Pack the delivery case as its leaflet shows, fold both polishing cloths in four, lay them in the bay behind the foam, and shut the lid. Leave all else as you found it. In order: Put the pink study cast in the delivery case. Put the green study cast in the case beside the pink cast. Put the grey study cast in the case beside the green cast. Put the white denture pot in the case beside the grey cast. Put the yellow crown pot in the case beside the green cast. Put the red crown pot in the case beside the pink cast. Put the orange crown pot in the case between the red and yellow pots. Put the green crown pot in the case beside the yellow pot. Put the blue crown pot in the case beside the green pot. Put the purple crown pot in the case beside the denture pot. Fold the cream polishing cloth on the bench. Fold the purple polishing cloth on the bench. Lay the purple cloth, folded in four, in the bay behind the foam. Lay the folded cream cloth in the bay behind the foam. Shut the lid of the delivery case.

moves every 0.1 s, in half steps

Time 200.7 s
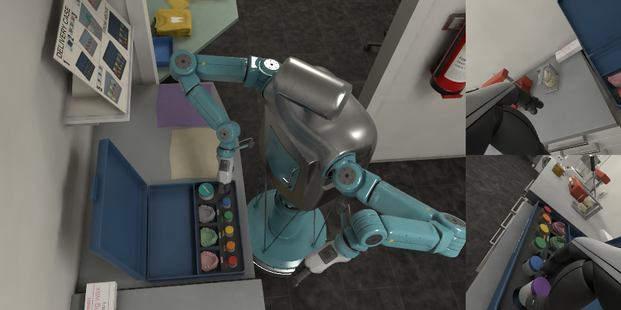C557 R505847436500600501482501402023t515527624i521565625m504565625e465771513 L562780337500600500588500548096t515512623i521394624m504394625e650760355

Rt501515496m501495499
hold
R500500500500498500500m500495498
hold
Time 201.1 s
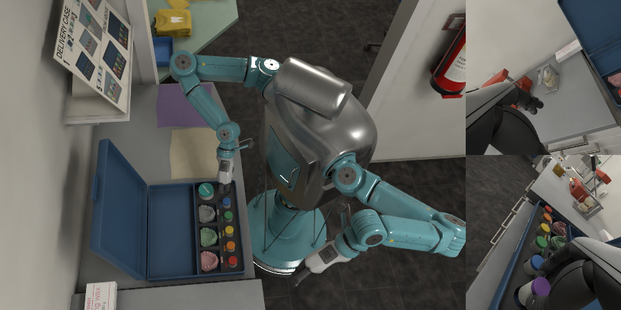C557 R505847436500600501483501402023t515528624i522565625m504565625e465772513 L562780337500600500588500548096t515512623i521394624m504394625e650760355

hold
hold
R502500499
R502502499
R502506499
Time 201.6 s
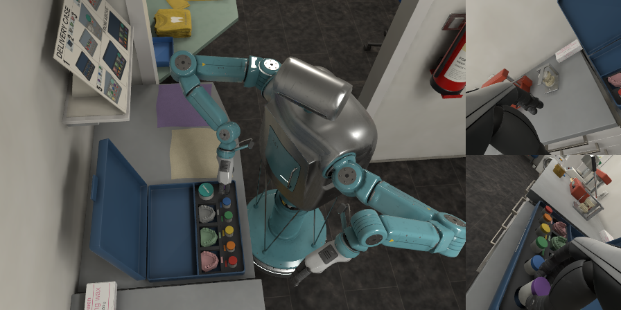C557 R505847436500600501483500402023t515528624i522565625m504565625e465772513 L562780337500600500588500548096t515512623i521394624m504394625e650760355

R500508500
R500510500
R500510500
R500510500
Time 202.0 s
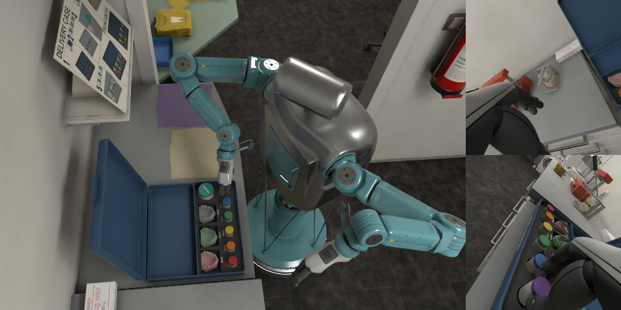C557 R505849436500600501483500401022t515528624i522565625m504565625e465774512 L562780337500600500588500548096t515512623i521394624m504394625e650760355

R500512500t502516495i499490497
R500512500
R500512500
R500512500t502517495i499489497m500494498
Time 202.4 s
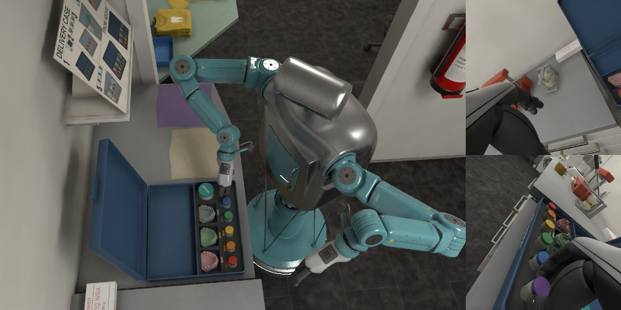C557 R505851436500600501483501401022t516528624i521565625m504565625e465776512 L562780337500600500588500548096t515512623i521394624m504394625e650760355

R500510500
R500506500
Rm501494498
hold
hold
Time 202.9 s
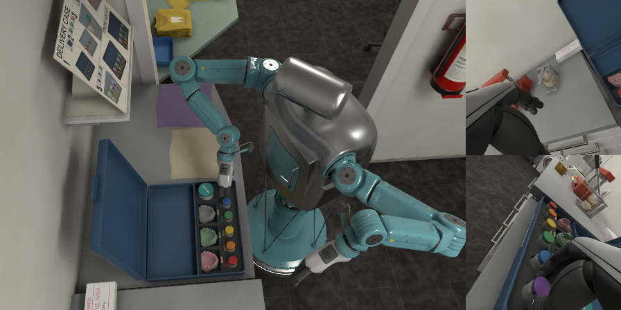C557 R505853436500600500483500401023t516527624i521565625m504565625e465777512 L562780337500600500588500548096t515512623i521394624m504394625e650760355

Rt501509498i499494499m500497499
R500500500t499500500i500500501m499500500
Rt500499500i500501500m500501500
Rt500499500i500502500m500502500
Rt500499500i500502499m500502500
Rt500498500i500503500m500503500
Rt500495500i500504500m500505500
Rt500496500
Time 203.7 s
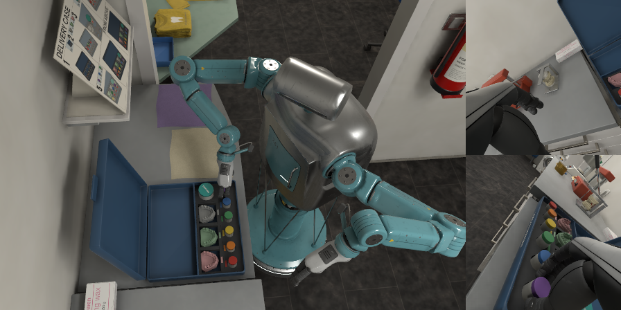C557 R505853436500600501483501402031t516524624i521570625m504569625e465777512 L562780337500600500588500548096t515512623i521394624m504394625e650760355

hold
R500498500i500501500
R500486500i500501500
R500474500
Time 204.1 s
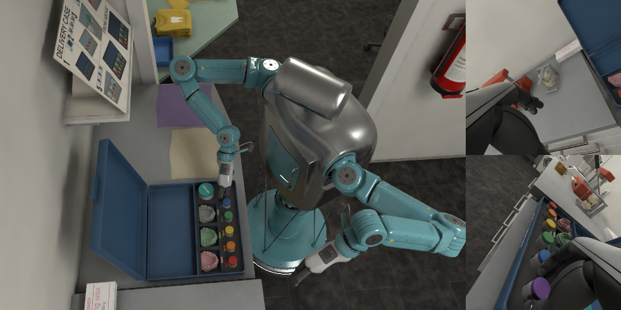C557 R505852436500600501483501401036t515521624i521572625m504572625e465776512 L562780337500600500588500548096t515512623i521394624m504394625e650760355

R499460502500502500500
R498452507500504500500e502454514
R492452515500508500500
R487458521500510500500
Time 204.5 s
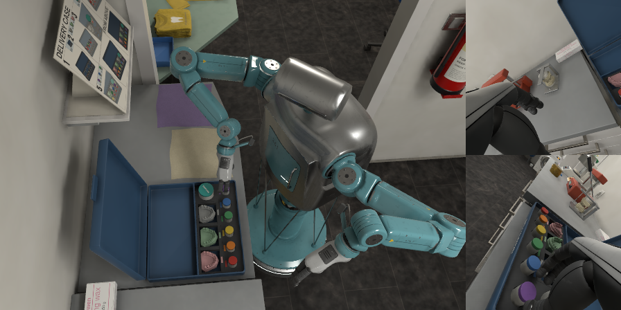C557 R505844437500600500481500402036t515521624i521572625m504572625e466769515 L562780337500600500588500548096t515512623i521394624m504394625e650760355

R485468519500510500500
R488480514502508499500
hold
R498498501
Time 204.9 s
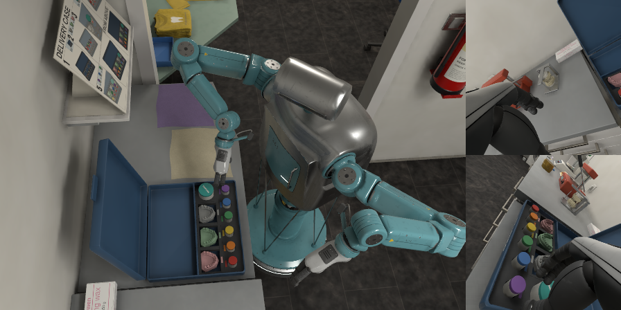C557 R502838441500600501474501403036t515521624i521572625m504572625e467765520 L562780337500600500588500548096t515512623i521394624m504394625e650760355

hold
hold
hold
hold
R502494499498500501500e497526511 L500494500e502492501
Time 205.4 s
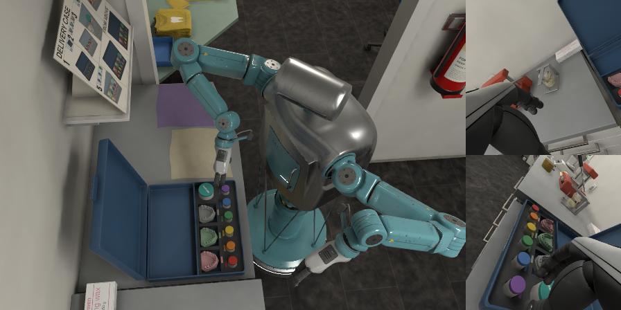C557 R502837440500600501474501403036t515521624i521572625m504572625e467765520 L562779337500600500588500548096t515512623i521394624m504394625e650760355

R502480501e495592533 L502480501e505478503
R501464504e503588537 L502464501e505464503
R498454507e512534526 L501452502e501458498
R501450502e512492513 L500450500e498458494
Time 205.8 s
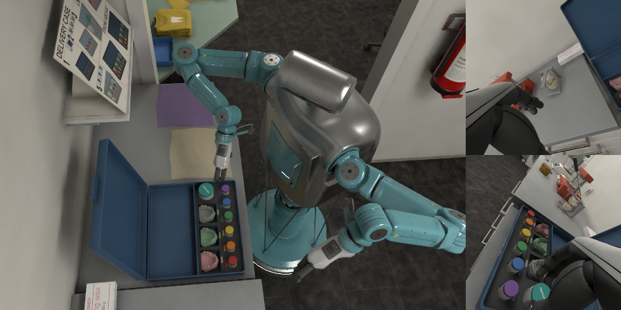C557 R502829441500600500474500403036t516521624i521572625m504572625e467777525 L562771338500600500588500548096t515512623i521394624m504394625e650754355

R499456498e511482507 L502456499e498462494
R500464500e511482507 L500462500e501464496
R500464500e511480507 L498462501e501462496
R500462500e512482507 L498462499e501462496
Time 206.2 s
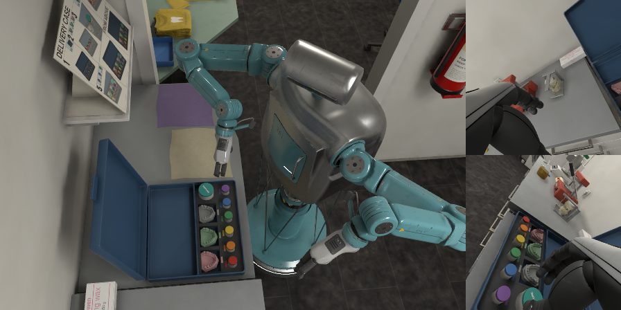C557 R502820441500600500474500403036t516521624i521572625m504572625e469773527 L562762338500600500588500548096t515512623i521394624m504394625e650745354

R500470500e512488507 L499470498e503462497
R498486501e510500505 L498486499e502474499
Re506508505
hold
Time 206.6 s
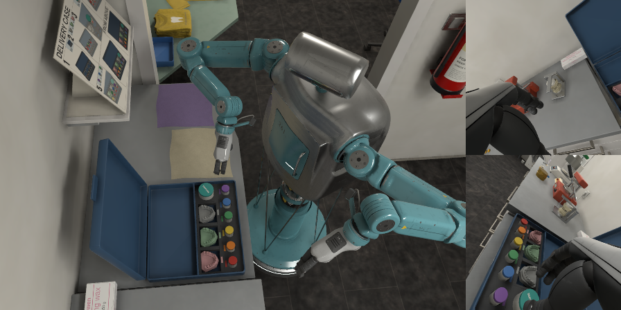C557 R502818441500600500474500403036t516521624i521572625m504572625e471772528 L562760337500600500588500548096t515512623i521394624m504394625e650740354

R499498498
hold
hold
B496499494
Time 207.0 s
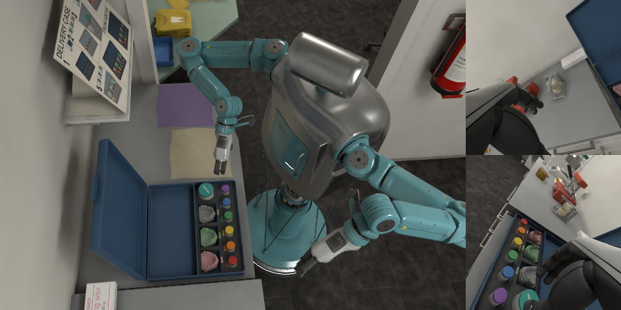C557 R502818441500600500474500403036t516521624i521572625m504572625e471773528 L562760337500600500588500548096t515512623i521394624m504394625e650740354

B489496481
B480493465
B471491451
B465490440
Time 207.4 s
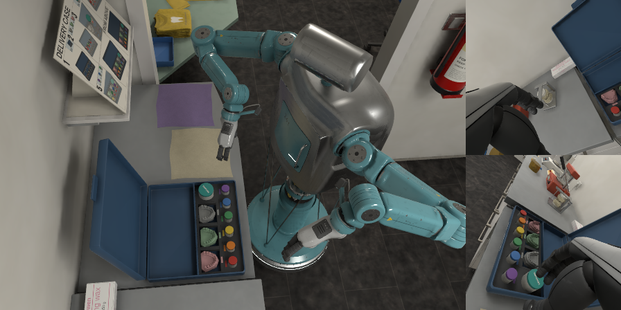C557 R505818455500600500465500406036t516521624i521572625m504572625e484772545 L555760346500600500592500540096t515512623i521394624m504394625e645740354

B461489433
B459489431
B460489432
B463489436
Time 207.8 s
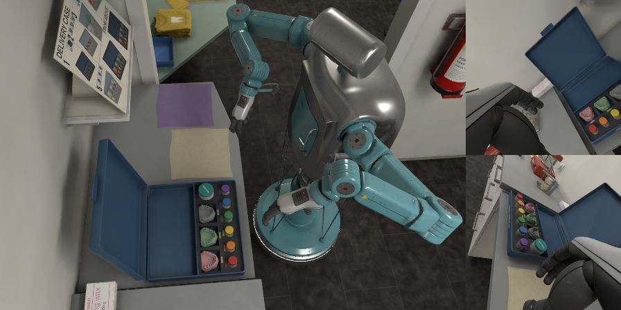C557 R520818487500600500444500417036t516521624i521572625m504572625e515773576 L544759370500600500599500517096t515512623i521394624m504394625e633740356

B468491445
B475493457
B484495471
B493497487
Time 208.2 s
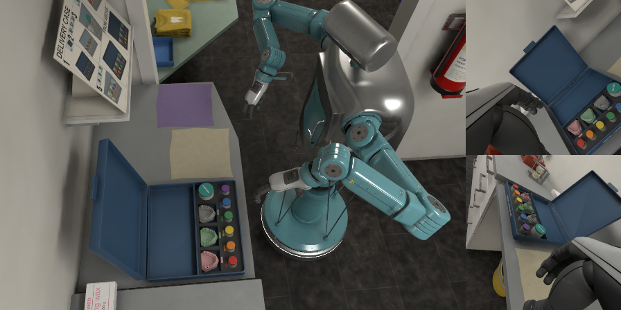C557 R530817502500600500435500424036t516521624i521572625m504572625e539773593 L540759382500600500600500506096t515512623i521394624m504394625e626740359

hold
hold
hold
hold
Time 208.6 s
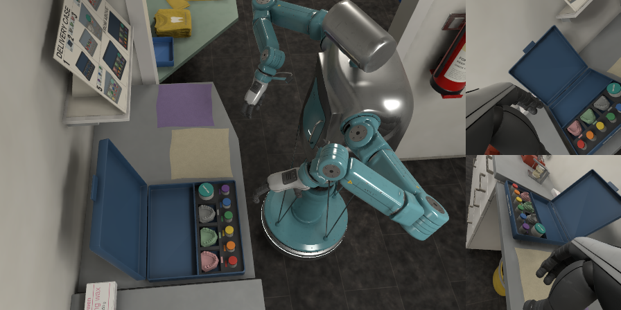C557 R530818501500600500435500424036t516521624i521572625m504572625e540773593 L539760382500600500600500506096t515512623i521394624m504394625e626740359

hold
hold
hold
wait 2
R502500499499500498500
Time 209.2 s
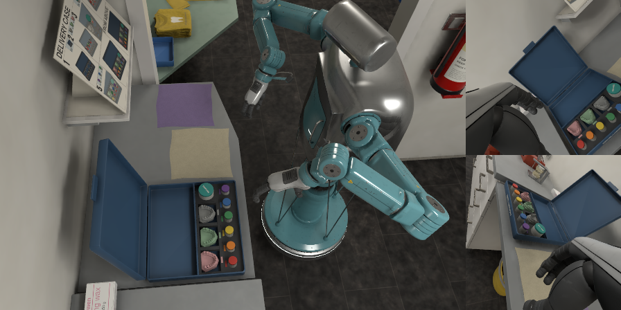C557 R530818501500600500435500424036t516521624i521572625m504572625e540772593 L539760382500600500600500506096t515512623i521394624m504394625e626740359

R506502494496502493500
R512506486492506486500
R522508477485510477500e499508496
R530508468479512467500e498506494
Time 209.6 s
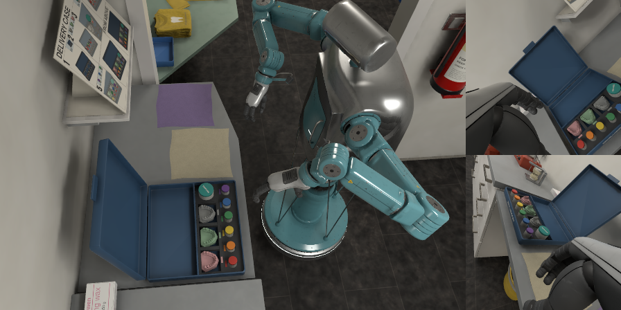C557 R534819497512599492431503427036t516521624i521572625m504572625e540774593 L539760382500600500600500506096t515512623i521394624m504394625e626740359

R536504460475516458500e500512494
R542500452472522448500e500518492
R544494445468528437500e499520490
R544486439465532427500e499522490
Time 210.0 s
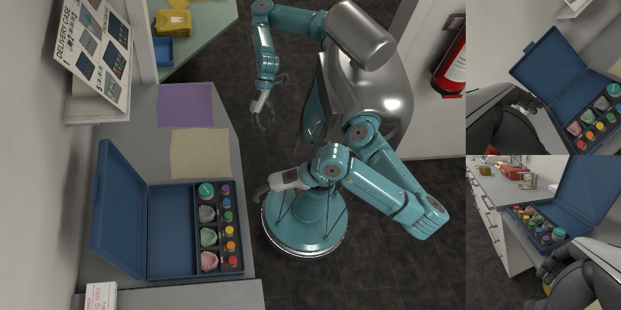C557 R544818485547582466424518438036t516521624i521572625m504572625e539777591 L539760382500600500600500506096t515512623i521394624m504394625e626740359

R539476436464538417500e501526489
R528466433463544407500e502530487
R513456433463548398500e502532487
R493448435464552388500e504534486
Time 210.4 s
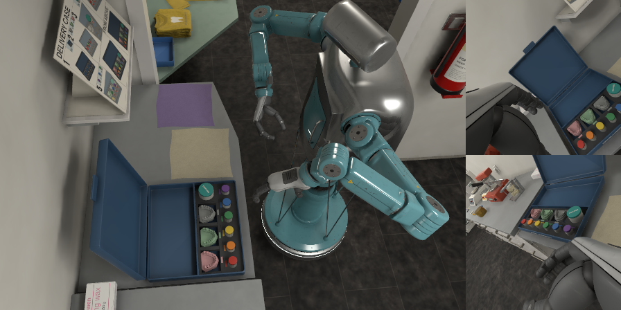C557 R550807470568524431432556452036t516521624i521572625m504572625e539783588 L539760382500600500600500506096t515512623i521394624m504394625e626740359

R467446441463556379500e506536486
R439450450463560371500e508538485
R412466464463560365500e510540484
R392486476462560361500e511540480
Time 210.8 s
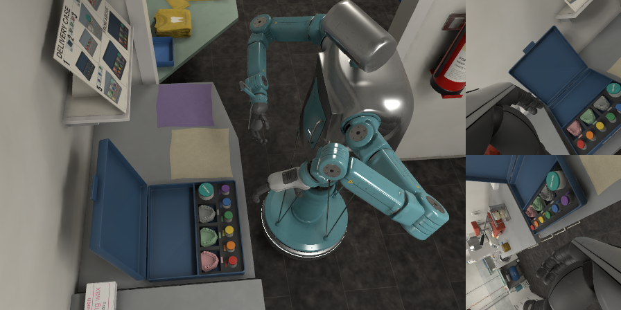C557 R533796460520454413485586451036t516521624i521572625m504572625e541791584 L539760382500600500600500506096t515512623i521394624m504394625e626740359

R399510483462558369500e506536473
R430532482464550388500e498528465
R464552479470542407500e491520457
R482564482475540418500e489516451
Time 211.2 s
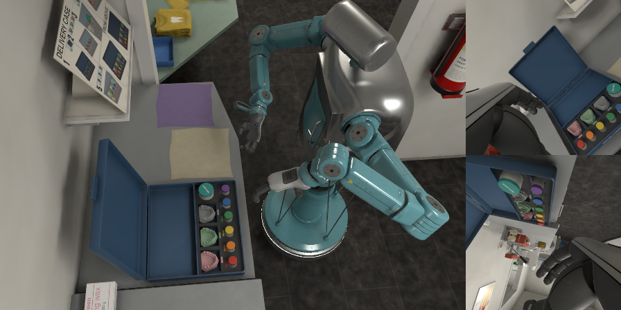C557 R517803456449446433526565428036t516521624i521572625m504572625e541798577 L539759382500600500600500506096t515512623i521394624m504394625e626740359

R466576498477546417500e490512453
R414574528474560408500e490506466
R363556558465568400500e491496484
R343538581458572402500e493490498
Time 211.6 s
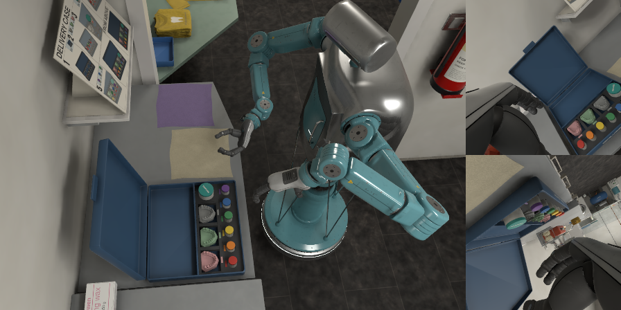C557 R495818466404488475521526406036t516521624i521572625m504572625e539799570 L539760382500600500600500506096t515512623i521394624m504394625e626740359

R356530590449574409500e494488502
R382530592445574414500e494488502
R405530592442572419500e493488504
R426530585442570428500e495490504
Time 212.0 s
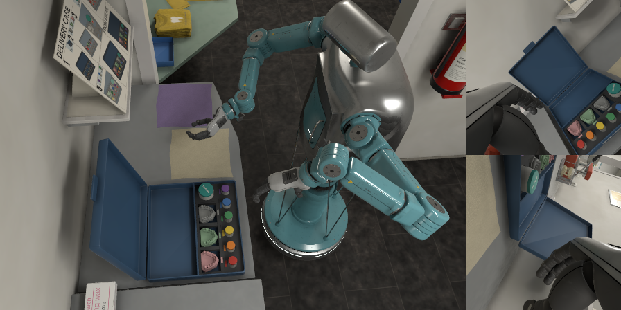C557 R473826485410541515479490403036t516521624i521572625m504572625e538797570 L539760382500600500600500506096t515512623i521394624m504394625e626740359

R446528577442568434500e495490504
R464524567444566440500e497490503
R476520558448562447500e497492503
R485516546454556451500e497494503
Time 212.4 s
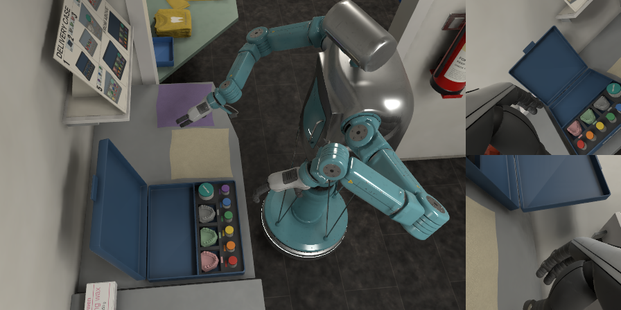C557 R466834501454586523425476438036t516521624i521572625m504572625e537795571 L539760382500600500600500506096t515512623i521394624m504394625e626740359

R493512538457550456500e497494503
R498506528464544463500e499494502
R500504521467538468500e498494501
R503502516473532473500e498496501
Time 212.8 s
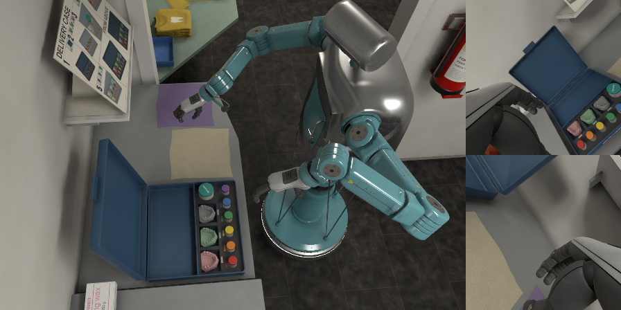C557 R467836506484598508405487470036t516521624i521572625m504572625e537794572 L539760382500600500600500506096t515512623i521394624m504394625e626740359

R502500512479526479500e498496501
R502500508485520486500e498498501
R502500506491512490500
R501500504496506495500
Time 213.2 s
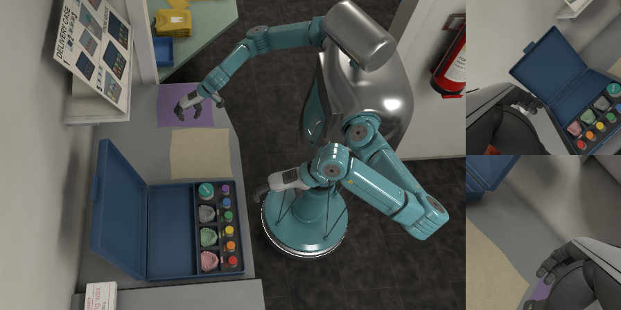C557 R467836508495600499402494483036t516521624i521572625m504572625e536793572 L539760382500600500600500506096t515512623i521394624m504394625e626740359

hold
hold
hold
Le489516493
Le479534486
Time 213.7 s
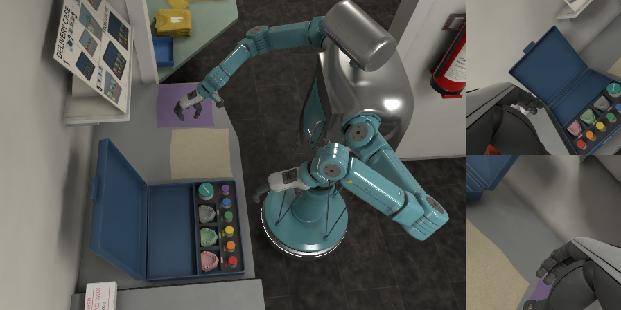C557 R467836508495600499401495484036t516521624i521572625m504572625e536793572 L539760382500600500600500506096t515512623i521394624m504394625e625741358

Le474538485
Le476532489
L499502502t500498501i500502501m500503500e476528491
R498500499 L487512512t500492501i500508501m500508500e468524491
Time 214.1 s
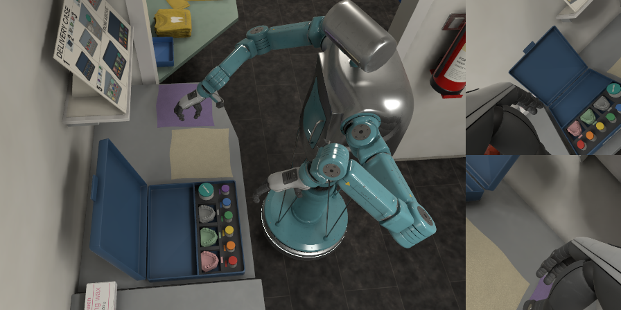C557 R468836507495600499401495484036t516521624i521572625m504572625e536793572 L539760382500600500600500506096t515512623i521395624m504394625e620748356

R493502498 L472522525t500489501i500511501m500512500
R491506497 L457536538500502500500t500488500i500513500m500512500
R489508497 L448546547500504500500t500488500i500511500m500512500
R487508498 L444552550t500488500i500511500m500512500
